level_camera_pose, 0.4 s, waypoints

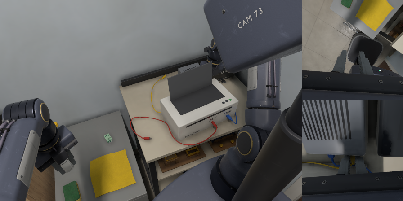R 211 777 816, -24 97 -9, 92 26 31, 11. L -294 558 278, 0 100 -2, 67 1 75, 27. Base. Camera 825, -6 74 67, 100 9 0
R553694454476597491592526531011 L427639319500600498567501575027 B500500500

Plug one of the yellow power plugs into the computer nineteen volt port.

R552694455476597492592526531000 L427639320
